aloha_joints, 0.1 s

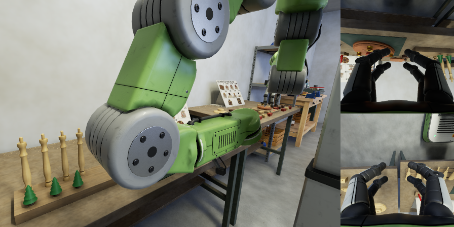R joints 70 -1 82 34 114 155 -46, 241 -630 1020, 0 0 -100, 0 100 0, 46, tips 18 -31 147, 18 31 146, -18 31 146, -18 -31 146. L joints -92 -54 17 128 93 117 144, 262 113 874, 74 6 -67, -7 100 0, 30, tips 18 23 146, 18 -23 147, -18 -23 146, -18 23 147. Torso joints 744. Base. Camera -99 513 1160, 71 -66 -22, -67 -74 5
[-1.606, -0.942, 0.297, 2.228, 1.626, 2.041, 2.521, 0.24, 0.018, 0.023, 0.146, 0.018, -0.023, 0.147, -0.018, -0.023, 0.146, -0.018, 0.023, 0.147, 1.215, -0.010, 1.438, 0.587, 1.983, 2.710, -0.802, 0.37, 0.018, -0.031, 0.147, 0.018, 0.031, 0.146, -0.018, 0.031, 0.146, -0.018, -0.031, 0.146, 0.744, 0.000, 0.000, 0.000]

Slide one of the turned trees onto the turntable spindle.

[-1.294, -0.928, 0.290, 2.266, 1.801, 1.799, 2.414, 0.23, 0.018, 0.023, 0.146, 0.018, -0.023, 0.147, -0.018, -0.023, 0.146, -0.018, 0.023, 0.146, 1.216, -0.007, 1.434, 0.587, 1.985, 2.709, -0.802, 0.37, 0.018, -0.032, 0.147, 0.018, 0.031, 0.146, -0.018, 0.031, 0.146, -0.018, -0.031, 0.146, 0.744, 0.000, 0.000, 0.000]
